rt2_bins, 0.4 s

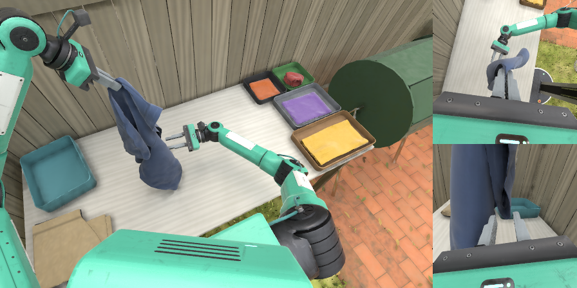R 645 -96 223, 14 99 0, 94 -13 31, 30. L 603 2 636, 3 -54 -84, -100 -5 0, 3. Base. Camera 85 -33 1067, 47 -25 -85, -43 -90 2

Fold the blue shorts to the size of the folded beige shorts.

0 125 96 137 134 165 128 167 132 130 127 127 128 140 255 128 128 128
